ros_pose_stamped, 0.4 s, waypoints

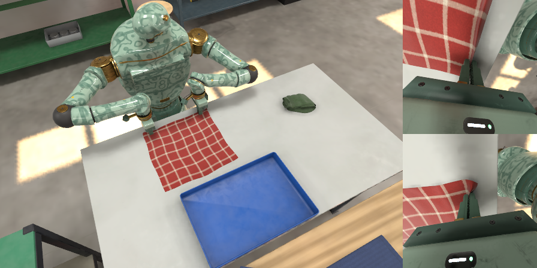R 397 -148 13, 2 0 -100, -100 -3 -2, 2. L 387 126 13, 3 0 -100, -100 -1 -3, 4. Base. Camera 1152 -176 992, -53 21 -82, 42 91 -4
right_pose: {position: {x: 0.3974, y: -0.1479, z: 0.0130}, orientation: {x: -0.717, y: 0.697, z: -0.007, w: 0.008}}
right_gripper: {position: 0.0021}
left_pose: {position: {x: 0.3874, y: 0.1256, z: 0.0130}, orientation: {x: -0.712, y: 0.702, z: -0.011, w: 0.012}}
left_gripper: {position: 0.0044}
base: {forward: 0.0000, left: 0.0000, turn_left: 0.000}

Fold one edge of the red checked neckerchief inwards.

right_pose: {position: {x: 0.4033, y: -0.1483, z: 0.0155}, orientation: {x: -0.717, y: 0.697, z: -0.007, w: 0.004}}
right_gripper: {position: 0.0019}
left_pose: {position: {x: 0.3939, y: 0.1260, z: 0.0155}, orientation: {x: -0.712, y: 0.702, z: -0.010, w: 0.012}}
left_gripper: {position: 0.0014}
base: {forward: 0.0000, left: -0.0001, turn_left: 0.000}
